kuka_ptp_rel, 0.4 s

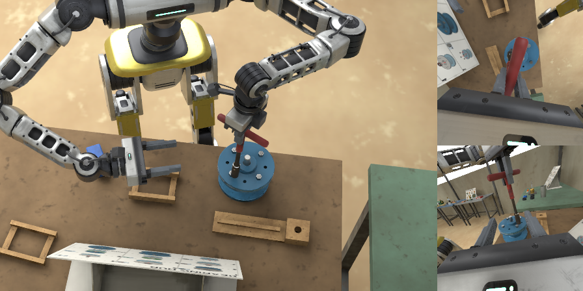R joints 36 57 -61 107 -20 40 76, 392 -64 1010, 10 100 0, 100 -10 -1, 60. L joints 96 34 -83 105 97 -96 -68, 415 98 1075, 2 -3 -100, -63 78 -4, 17. Torso joints 454. Base. Camera 1249 -288 2466, -50 20 -84, 28 96 6

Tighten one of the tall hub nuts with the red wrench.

R: PTP_REL {A1 0.01, A2 0.00, A3 -0.02, A4 0.05, A5 -0.03, A6 -0.05, A7 0.01}
L: PTP_REL {A1 0.34, A2 -0.01, A3 0.36, A4 -0.03, A5 0.42, A6 -0.43, A7 0.08}
L: GRIP(0.0)
